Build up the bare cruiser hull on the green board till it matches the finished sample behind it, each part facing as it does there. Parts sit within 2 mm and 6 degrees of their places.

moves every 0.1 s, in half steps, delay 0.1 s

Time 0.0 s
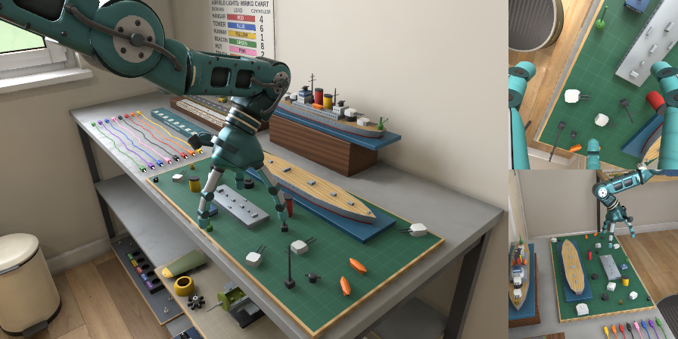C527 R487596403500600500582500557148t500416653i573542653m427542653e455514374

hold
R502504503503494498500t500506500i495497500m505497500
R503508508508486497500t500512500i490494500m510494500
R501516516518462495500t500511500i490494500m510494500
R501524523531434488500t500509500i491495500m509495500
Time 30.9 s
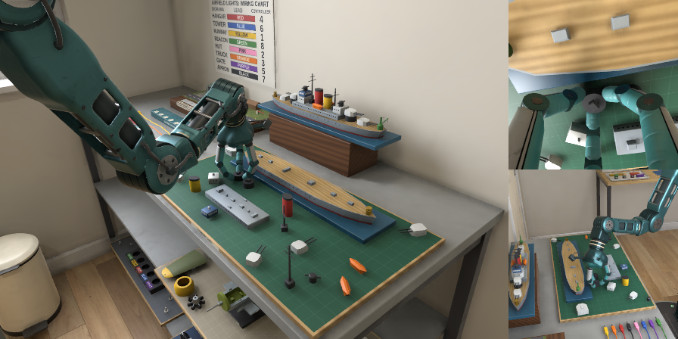C527 R482615472500600500491500400026t500480652i519511652m481511652e448571399

R512432492503474498500
R522414482503452498500
R533430474507430493500
R540464470513416486500
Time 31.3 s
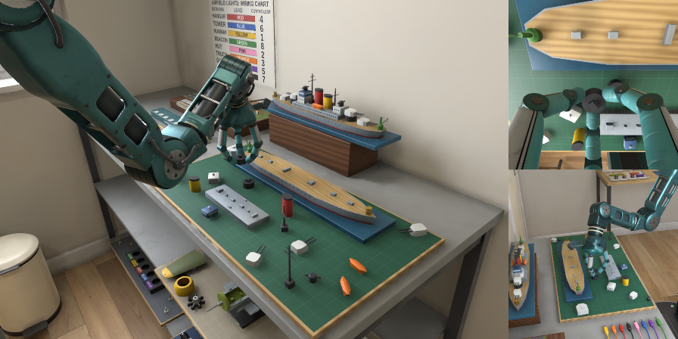C527 R485600470502600503517502401026t500480652i519511652m481511652e452569400

R542488469519410475500
R541498467524410464500
R537502465525412451500
R538502467524416440500
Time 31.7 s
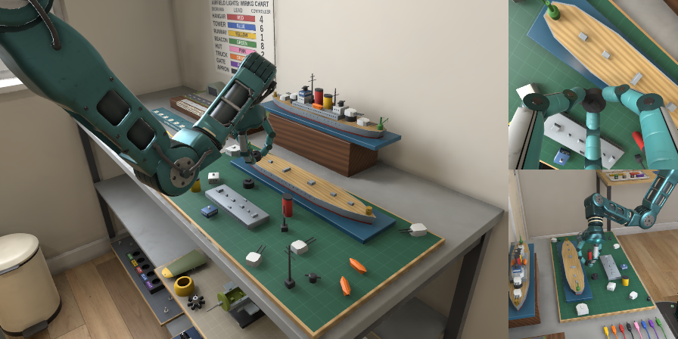C527 R494597463517596523575503434026t500480652i519511652m481511652e457569395

R538502467519420429500
R537502469510424423500
R537502469497428422500
R538502471484436424500
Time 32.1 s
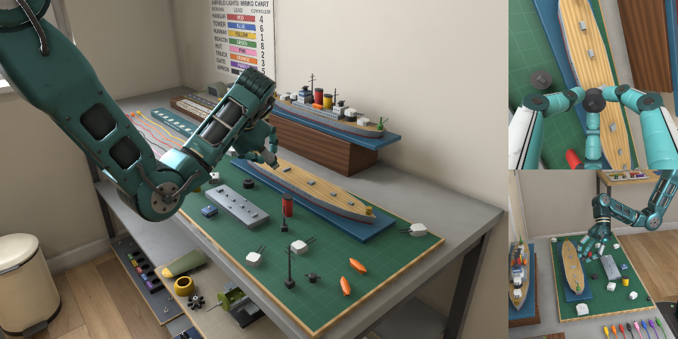C527 R503597456541576551591461484026t500480652i519511652m481511652e452575385

R538502471472440424500
R538500471463444428500
R540500473453446435500
R541498474444448439500
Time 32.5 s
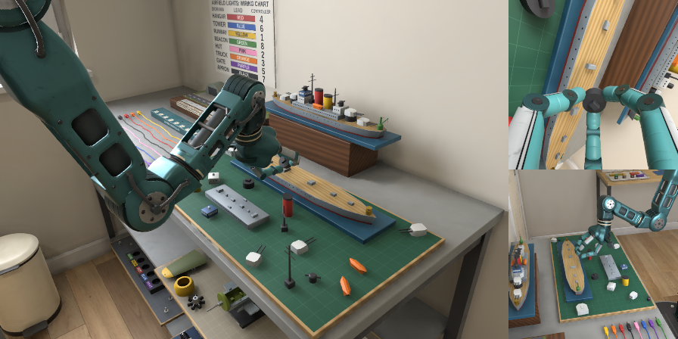C527 R512597450554562557555423532026t500480652i519511652m481511652e448577381

R541498474438446448500
R542498473430444458500
R543496475425442469500
R545496477424438477500
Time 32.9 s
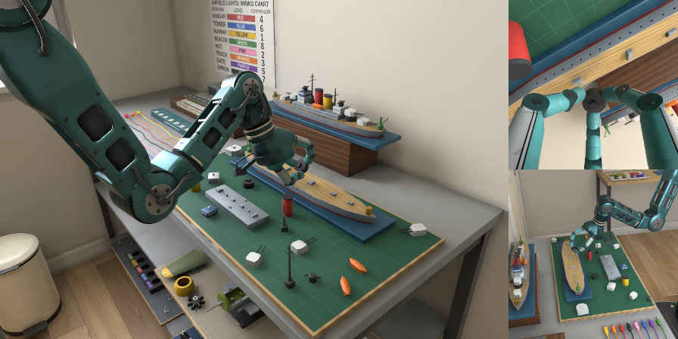C527 R520597443553569549505440580026t500480652i519511652m481511652e449576385

R545496477424432492500
R546496475422426503500
R546496475427420514500
R543498475434418524500
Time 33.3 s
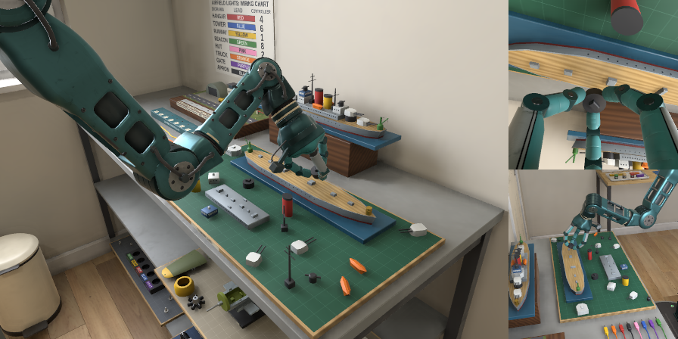C527 R530597437534590528456490589026t500480652i519511652m481511652e457570393

R542504476447422529500
R534512479460432530500
R521524488475456524500
R508532494487480514500
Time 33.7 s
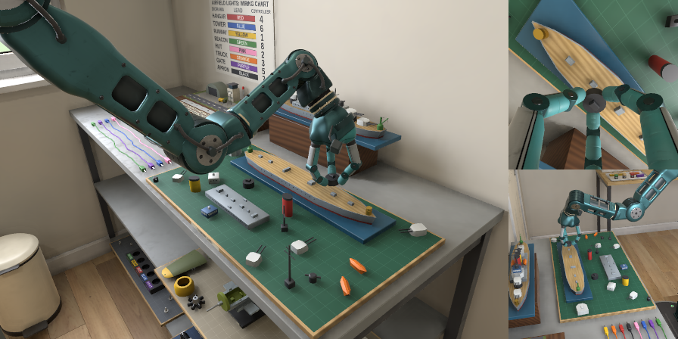C527 R537599432504600503416502555026t500480652i519511652m481511652e470561398

R502524499496494505500
R500510500
R500502500500500500500
hold
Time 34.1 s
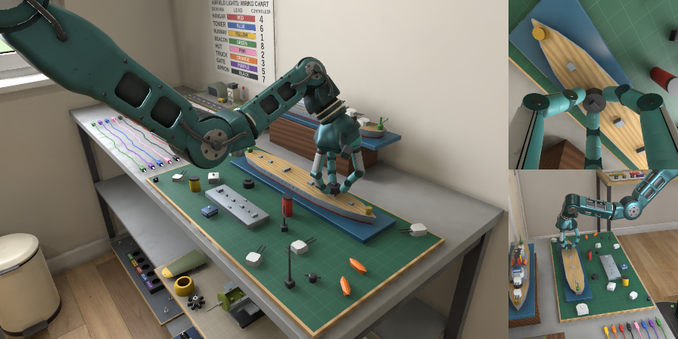C527 R537604431500600500414500550026t500480652i519511652m481511652e472559399

hold
R500502500502504499500
R499504498502506499500
R499506498
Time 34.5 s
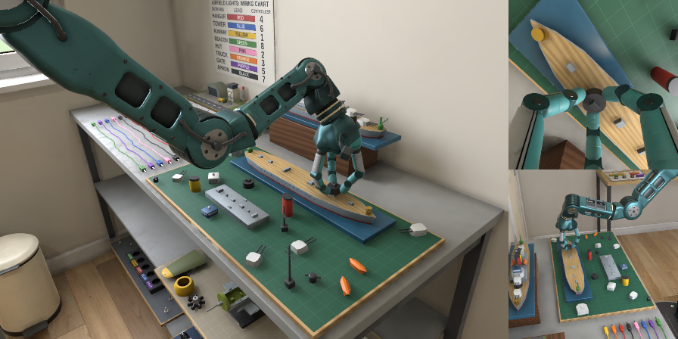C527 R537604431500600500415500552026t500480652i519511652m481511652e472559399

R500508500500502500500
R500510500
R500510500
R500508500
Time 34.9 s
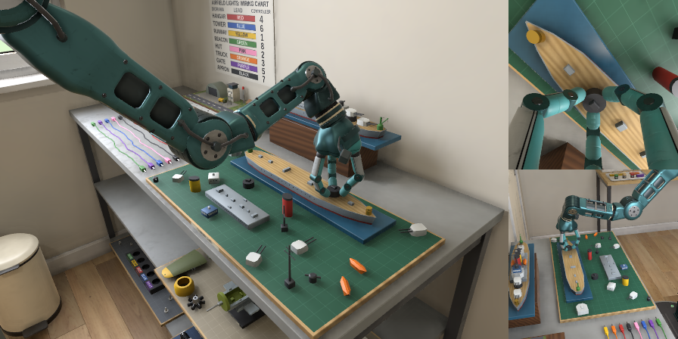C527 R537606431500600501415500553026t500480652i519511652m481511652e472559399

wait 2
R500500500t500502499i498499499m502498499
Rt500501500i500500501m501500500
Rt500499500i501500500m499500500
R500498500t500498500i501501500m499501500
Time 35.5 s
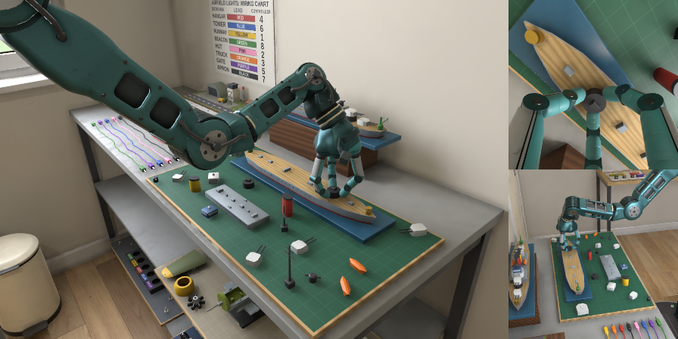C527 R537606431500600501415500553027t500480652i520512653m481511653e472559399

Rt500497500i502501500m498501500
Rt500497500i503501500m497501500
R500496500t500495500i503502500m497502500
R500492500i502501500
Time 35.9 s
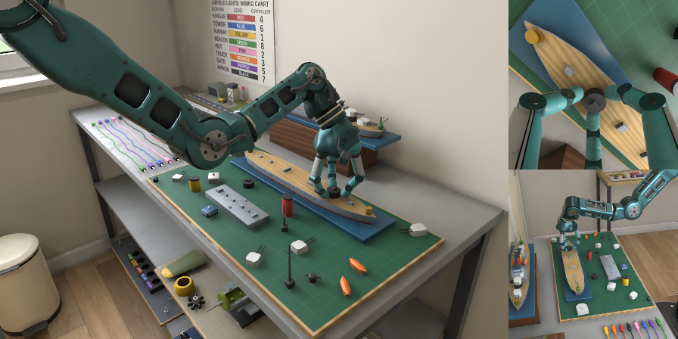C527 R537606431500600501415500553033t500476652i522513653m478513653e472559399

R497478495
R490462485500502500500
R469454456500508500500
R447458423498512501500
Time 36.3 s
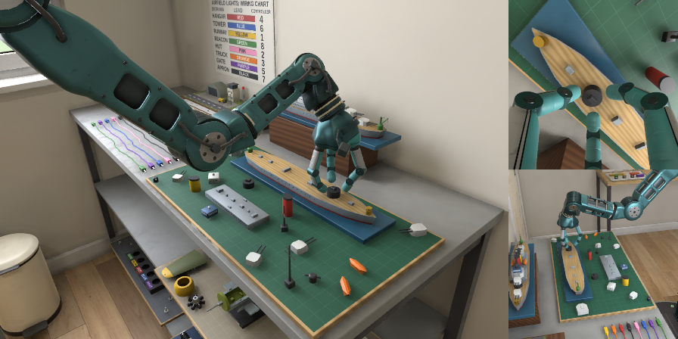C527 R536600429501600501416500554038t500473652i523514653m477513653e471560398

R429476394498514501500
R420500380498516501500
R423540388498516501500
R438568409498514501500
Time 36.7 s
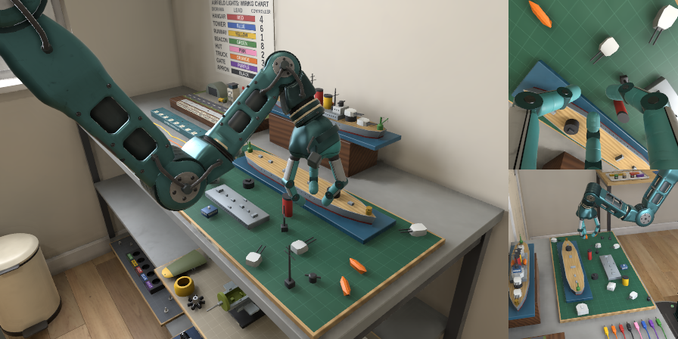C527 R520597406501600501422500563038t500473652i523514653m477514653e461571386

R463568446
R484552477499504503500
R497528495
R502510499
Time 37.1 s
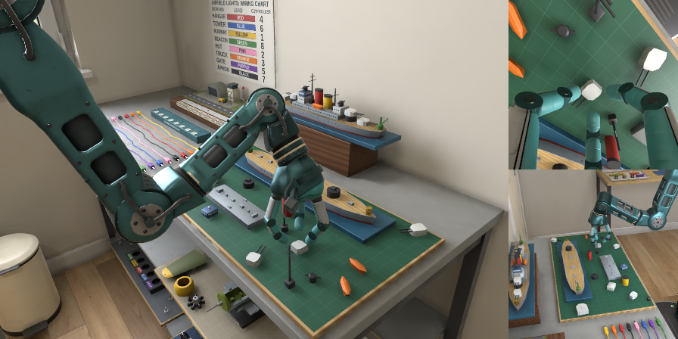C527 R513610396500600500426500567038t500473652i524514653m477514653e449578376

hold
hold
R500508500
R501516502497498499500t500503500i497498500m503498500
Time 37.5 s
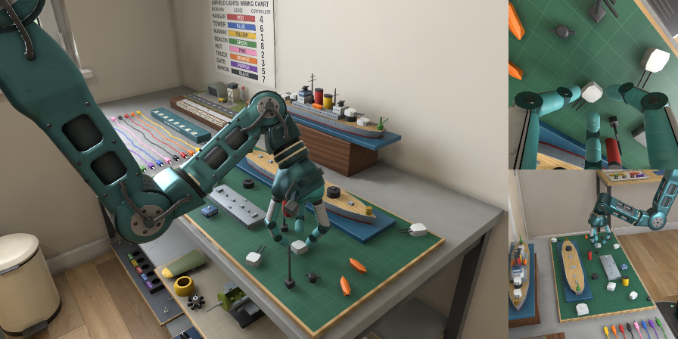C527 R513610396500600500426500567038t500473652i524514653m477514653e449578376

R501520502t500505500i495497500m505497500
R500520500t500505500
R499514498t500505500i495497500m505497500
Rt500505500i495497500m505497500
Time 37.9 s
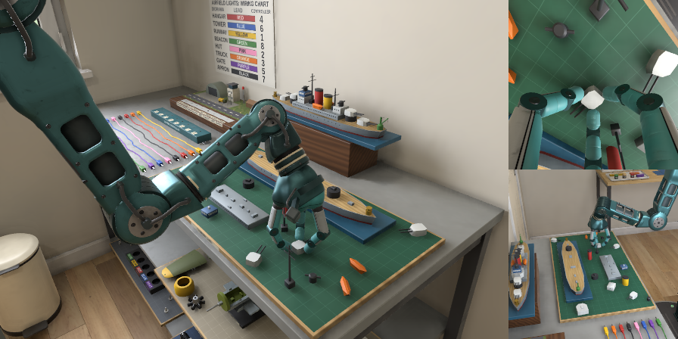C527 R514615396500600499425501566028t500478652i519511653m481511653e448578375

R500502500t500505500i495497500m501500500
Rt500502499i497498498m503498498
Rt500502498i496498497m505497497
hold
hold
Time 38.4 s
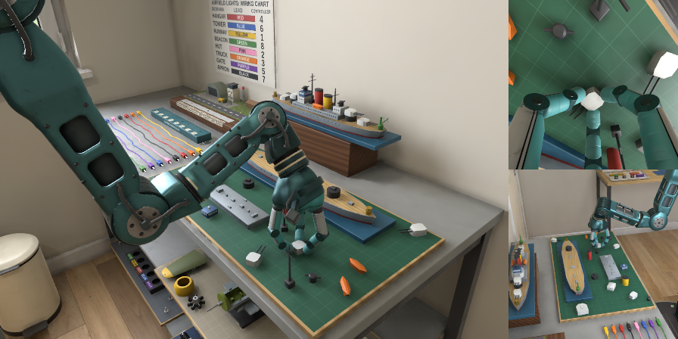C527 R514615396500600499425501566024t500480652i517510652m482510652e447578375

hold
R500486500
R499466506500496500500
R496428529500484500500
R489398558500470500500
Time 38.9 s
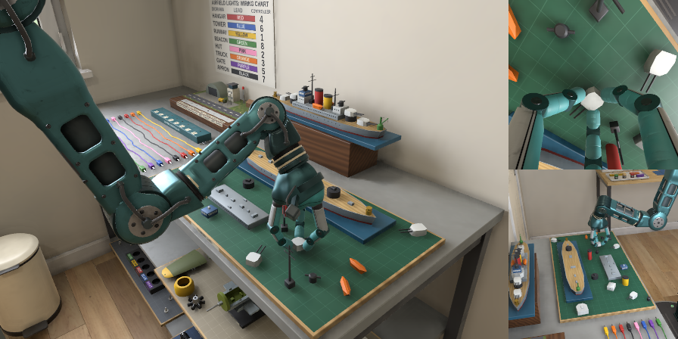C527 R514612397500600499425501566024t500480652i517510652m482510652e448578376

R483394595500452500500
R478412620501438502500
R476448631501430502500
R474480632501430502500
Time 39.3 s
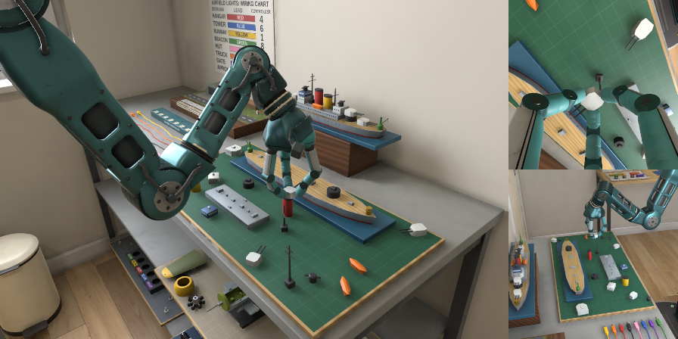C527 R510591415501600499407501537024t500480652i517510652m482510652e455573387

R476496634501430502500
R476500634503430501500
R476500634503428501500
R476502634503428501500
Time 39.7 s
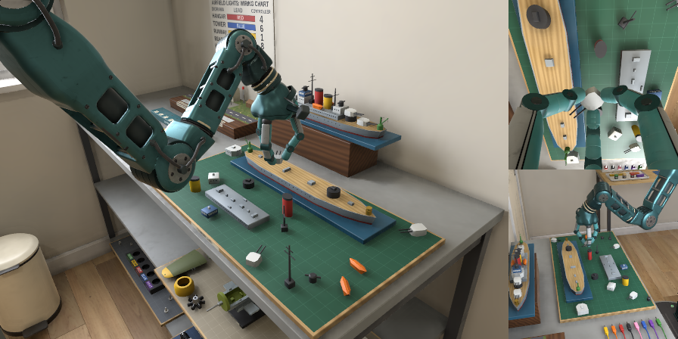C527 R505588444500600499401500485024t500480652i517510652m482510652e455568399

R477506635504430499500
R476516631504432499500
R480544611503442501500
R483572585503456501500
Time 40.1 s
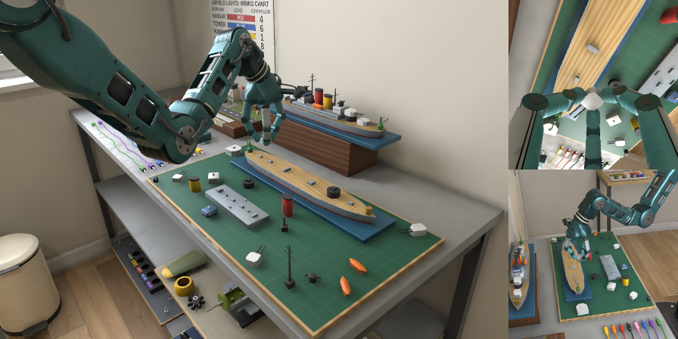C527 R500589473500600499422500437024t500480652i517510652m482510652e456560411

R490570548503474501500
R496550519503488501500
R501526504
R502512499
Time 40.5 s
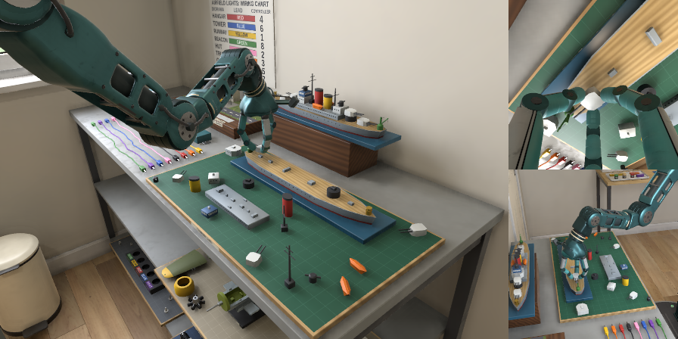C527 R497602485500600499438499422024t500480652i517510652m482510652e456557415

Rt500503499i497498499m504497498
Ri498498499m504497498
Rm504497498
Rm504497499
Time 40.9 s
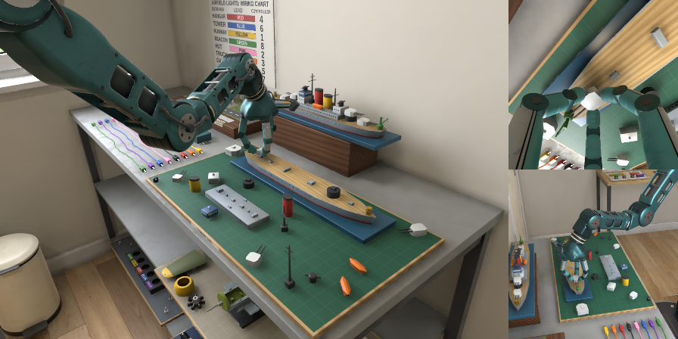C527 R498603485500600500438500421024t500480652i517510652m482510652e456558414

Rm503497499
R497502499m504496498
R497504499m504496498
R498508501m504496498
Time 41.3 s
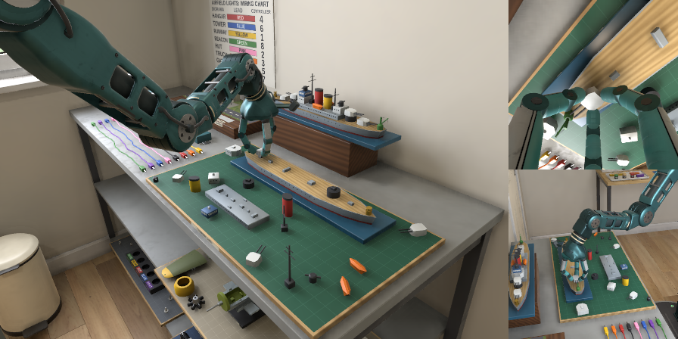C527 R498604485500600500438500422024t500480652i517510652m482510653e455558414

R498512501m504496498
R500512500m504496498
R500512500m504496498
Rm504496498
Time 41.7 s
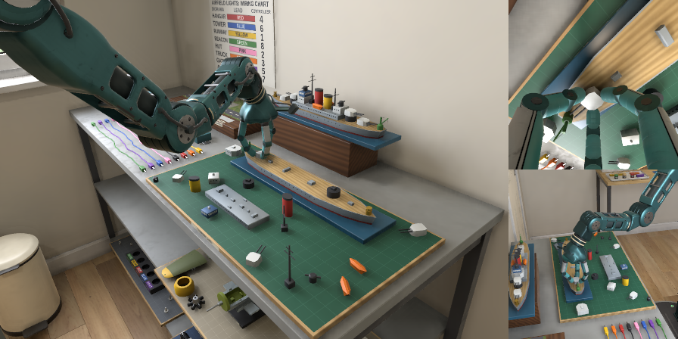C527 R497606485500600500438500422024t500480652i517510652m482510653e455558414

Rm504496498
Rm503496498
R500502500m503496498
Ri498498500m503497499
R500500500t500501500i499499500m501499500
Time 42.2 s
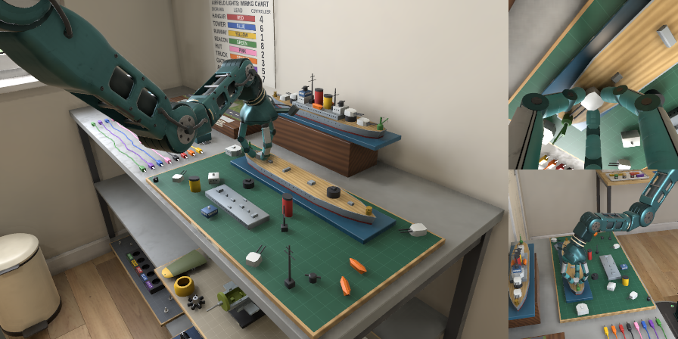C527 R497606485500600500438500422024t500480652i517510653m482510653e455558414

Rt500499500i501500500m499500500
R500500500t500499500
Rt500498500i502501500m498501500
Rt500497500i503501500m498501500
R500498500t500496500i503502500m497502500
R500496500t500498500i503502500
R500492500t500499500m498501500
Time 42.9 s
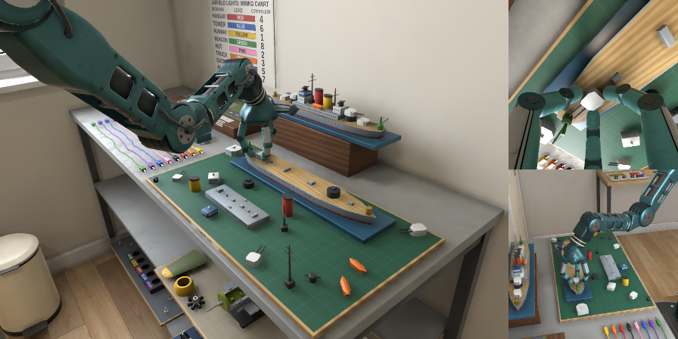C527 R497606485500600500438500422032t500475652i521512653m479512653e455559414

R499478496500504500500t500497500i504502500m496502500
R498464489500514500500
R488468469500542500500t500497500
R480480446500570500500
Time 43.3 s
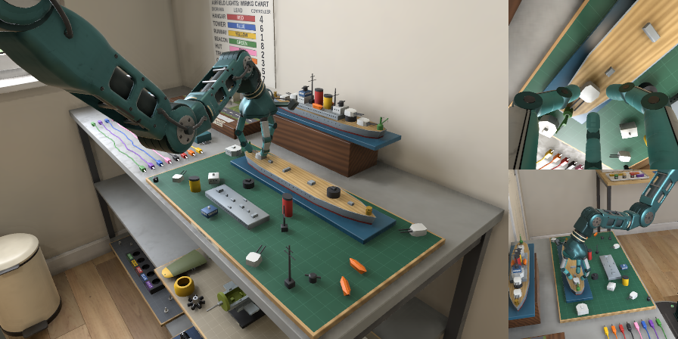C527 R497601483500600500432500427039t500472652i524514653m476514653e455559414

R474492428498592501500
R473500422498602501500
R474516428498598501500
R478532437497584499500
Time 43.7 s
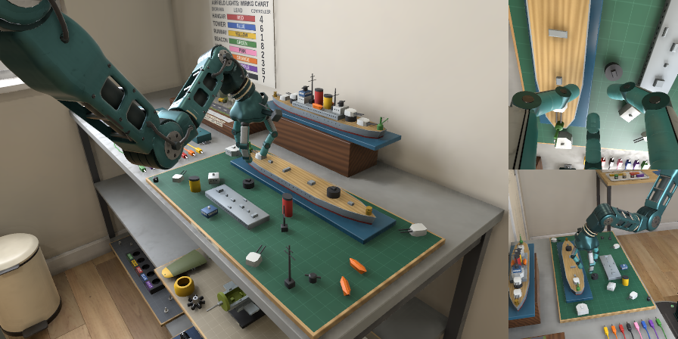C527 R491600468500600501401500486041t500471652i525514653m475514653e449564409

R486542459497554499500
R495542482497526499500
R498528494
hold
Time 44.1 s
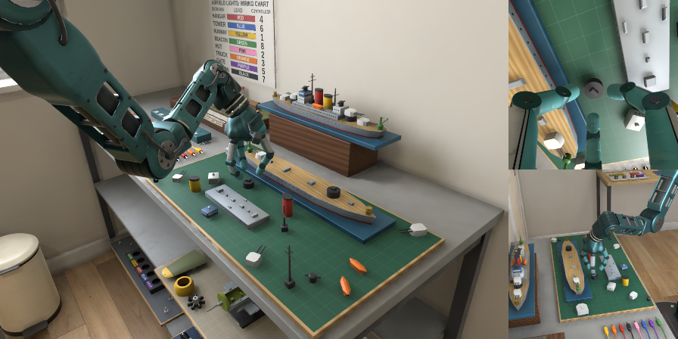C527 R489608461500600501402500520041t500471652i525514653m475514653e446567406

hold
hold
R500504500
R498512501498500501500
R498524501
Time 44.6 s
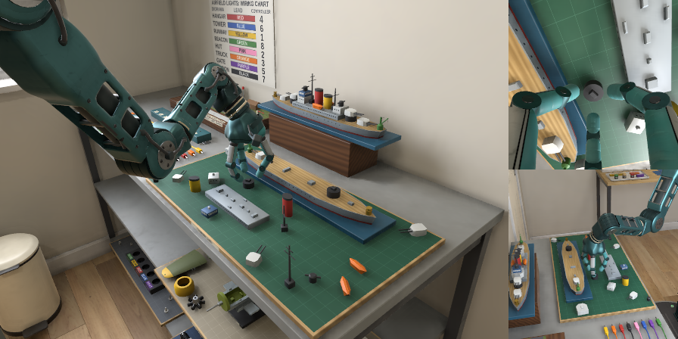C527 R489609461500600500402500520041t500471652i525514653m475514653e446567406

R500530500t500503500i497498500m503498500
R500526500t500505500i495497500m505497500
R500516500t500505500
R500508500t500505500i495497500m505497500
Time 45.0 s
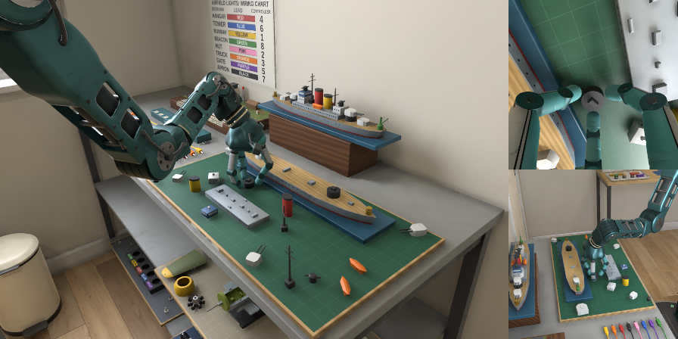C527 R488614461500600499402500520034t500475652i522512653m478513653e446568405

R499504498t500505500i495497500m505497500
Rt500505500i495497500m505497500
Rt500501500i497499499m502499499
Rt500504498i494497497m505497497
hold
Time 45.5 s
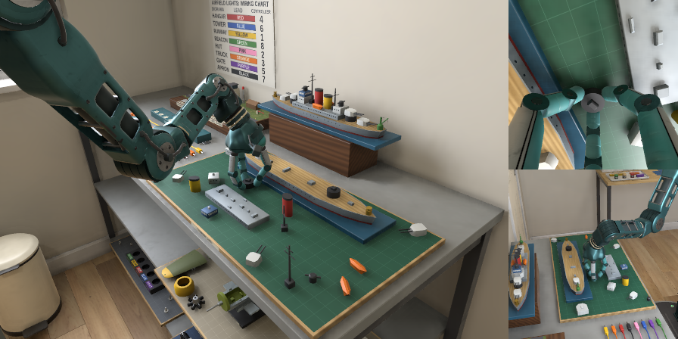C527 R488615461500600499402500520027t500478653i518511653m481511653e446568405

hold
hold
R503486501500502500500
R507466507500508500500
R528430530501526502500
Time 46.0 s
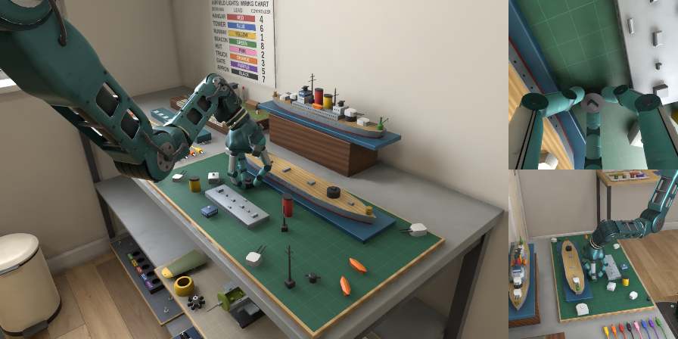C527 R488614461500600499402500520026t500478653i518510653m482511653e446568405

R551406552503544501500
R559416561500552500500
R557444558500550500500
R543476545500540500500
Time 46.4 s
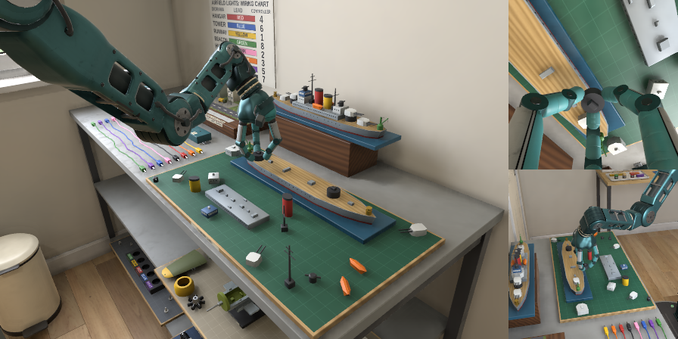C527 R497598470499600500412499547026t500478653i518510653m482511653e454553420

R526512523500524500500
R510538508499510498500
R501544502
R498536501502500499500
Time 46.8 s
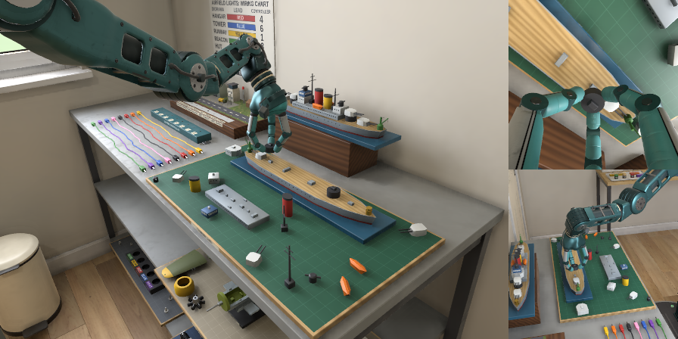C527 R504599476500600500423500564026t500478653i518510653m482511653e461539429

R498520501
R500506500
R500502500
hold
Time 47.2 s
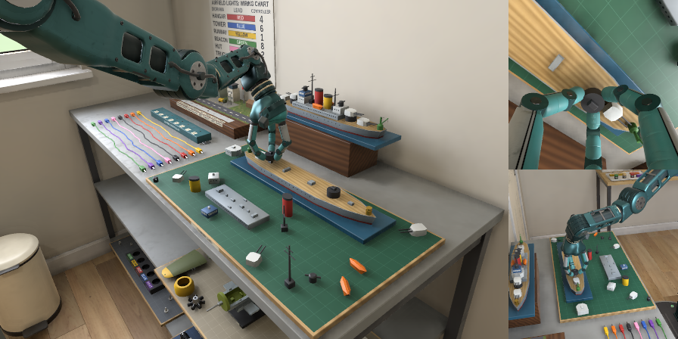C527 R504603477500600501423500564026t500478653i518510653m482511653e461538429

hold
hold
hold
R498504501498500501500
R498508501
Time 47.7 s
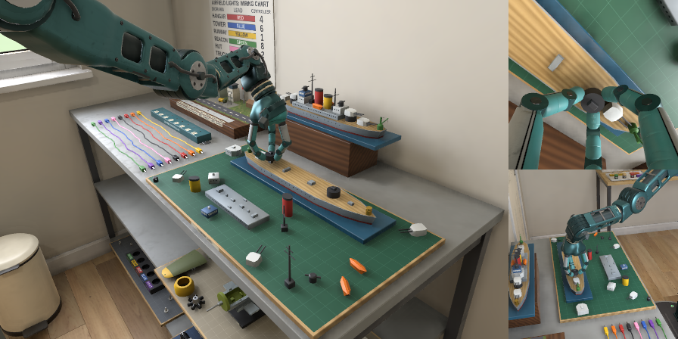C527 R504604477500600500423500564026t500478653i518510653m482511653e461538429

R498510501
R500512500
R500510500
hold
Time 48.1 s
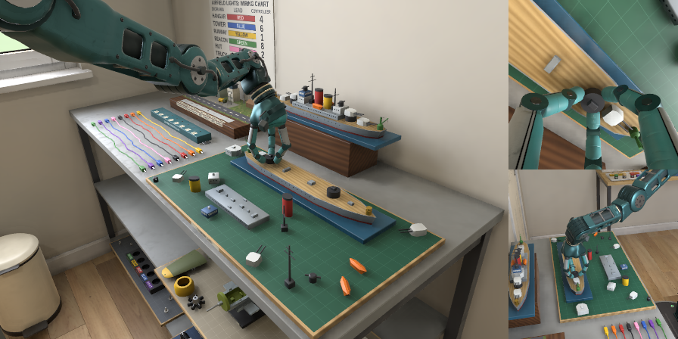C527 R503606477499600500423500564026t500478653i518510653m482511653e461536430

R500502500
hold
Ri496497498m504496498
Rt500503499i497498499m503497499
R500500500t500501500i499499500m501499500
R500498500t500499500i501500500m499500500
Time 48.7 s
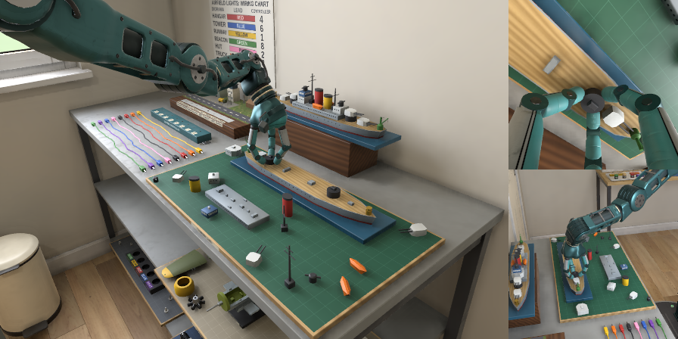C527 R503606477500600500423500564026t500478653i518510653m481511653e461536430

Rt500499500m499501500
Rt500498500i502501500m498501500
Rt500497500i502501500m498501500
R500498500t500496500i505503500m496502500
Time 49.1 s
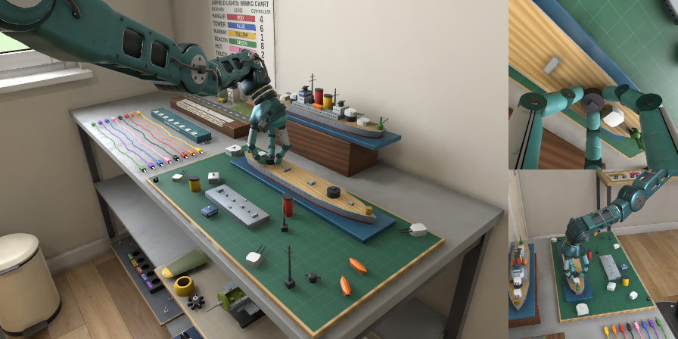C527 R503606477500600500423500564030t500476653i520511653m480512653e461536430

R500496500
R500492500
R501478504503502498500i501500500
R501462512509508496500t500499499i501501499m499501499
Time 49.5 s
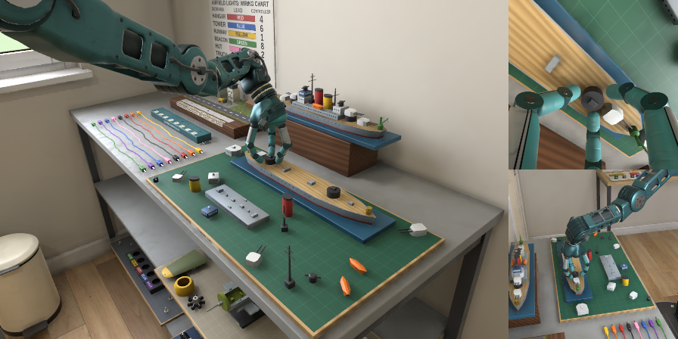C527 R503605477500600500423500564038t500473653i524514653m476514653e461536430

R496458537528526491500
R495462564546544485500t500499500
R497478580562562484500
R499488583572572484500
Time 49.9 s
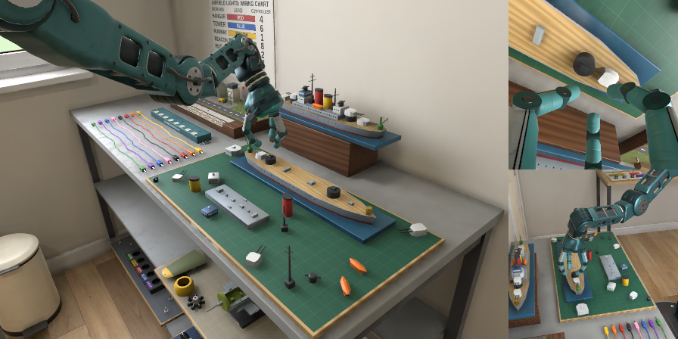C527 R503596488511596524440488579040t500472652i525514652m476514652e459541428

R500488570574578488500
R499480554573582493500
R499476534572584499500
R497474517569584506500
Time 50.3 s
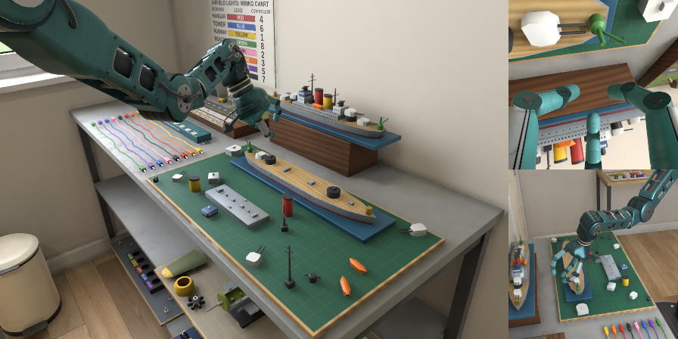C527 R504593503543572555488445582041t500471653i525514652m475514652e453548425

R492478498567584512500
R487484485564586519500
R478494472560586524500
R468502461558586528500
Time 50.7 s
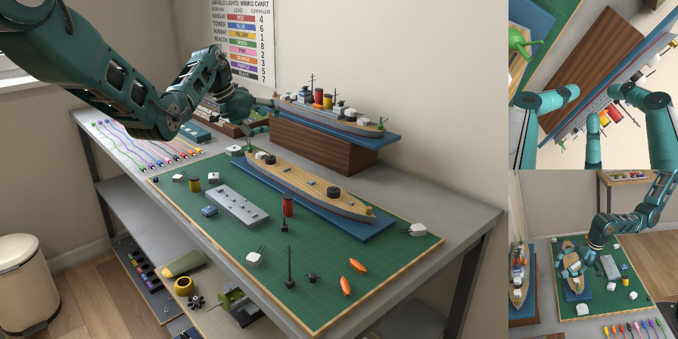C527 R502588502572552547536415539041t500471653i525514652m475514652e447555420

R457512452554586536500
R444520447551586542500
R431528446547586547500
R416534446544584553500
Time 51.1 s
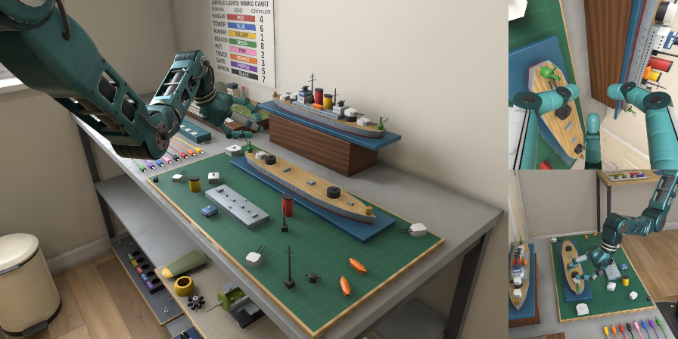C527 R492591490578560519563427472041t500471653i525514652m475514652e442562415

R402534449538580559500
R389532452534578564500
R377522459528578568500
R368516464523574572500
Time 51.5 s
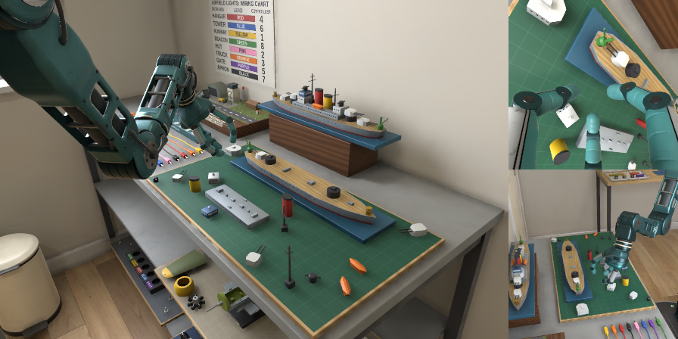C527 R469599479549587500553470420041t500471653i525514652m475514652e437568407

R374526473518564568500
R391540480512552560500
R430546487507532539500
R469544494503516518500
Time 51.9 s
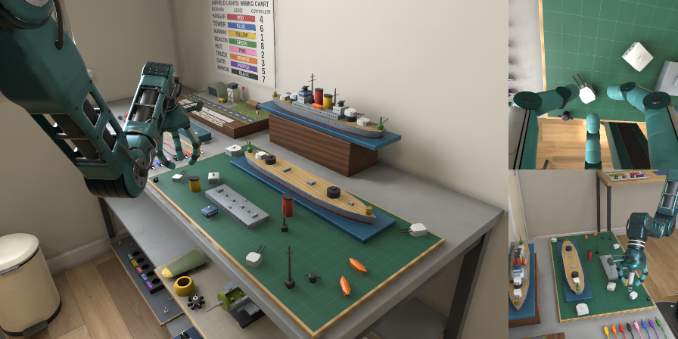C527 R442605475505600499520499402041t500471653i525514652m475514652e433573399

R492528498
hold
hold
hold
R502508499501498502500
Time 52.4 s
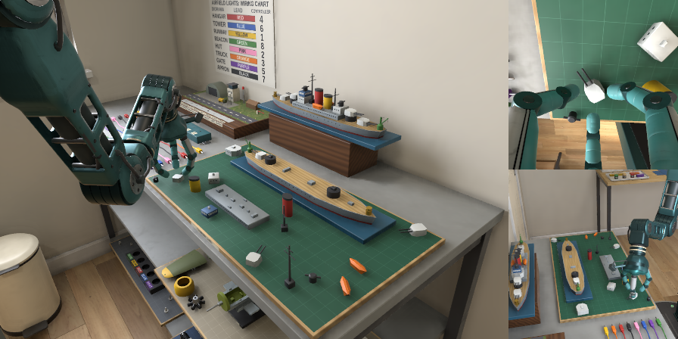C527 R440610474500600500516500401041t500471653i525514652m475514652e433575395

R502516499t500503500i498499500m502499500
R502520499500498500500t500505500i496498500m504498500
R500520500t500505500
R500514500t500505500i496498500m504498500
